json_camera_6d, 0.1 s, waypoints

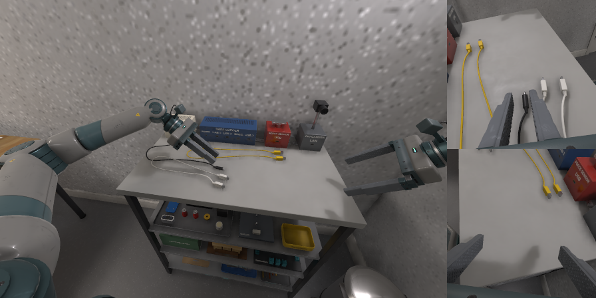R 390 79 512, -53 39 76, 49 -59 64, 128. L -37 30 627, 76 62 20, -27 57 -77, 28. Base. Head 20 36. Camera 451, 0 -80 -60
{"right": {"position": [0.390, 0.079, 0.512], "rotation": [-0.695, -0.708, -0.124, 0.487, -0.590, 0.644], "gripper": 0.128}, "left": {"position": [-0.037, 0.030, 0.627], "rotation": [0.595, -0.534, -0.601, -0.267, 0.574, -0.774], "gripper": 0.028}, "base": [0.000, 0.000, 0.000], "head": [0.341, 0.635]}

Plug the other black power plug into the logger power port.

{"right": {"position": [0.390, 0.079, 0.512], "rotation": [-0.695, -0.708, -0.125, 0.487, -0.592, 0.642], "gripper": 0.128}, "left": {"position": [-0.035, 0.033, 0.626], "rotation": [0.588, -0.524, -0.616, -0.297, 0.569, -0.767], "gripper": 0.028}, "base": [0.000, 0.000, -0.001], "head": [0.337, 0.635]}
